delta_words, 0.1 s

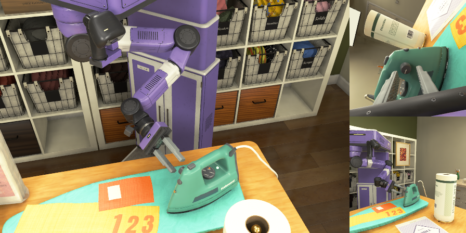R 1 813 752, 59 21 -78, -56 80 -21, 40. Camera 958, 0 63 77, 100 0 0

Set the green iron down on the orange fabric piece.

R up 2 tipnear 1 ccw 2 tipleft 8
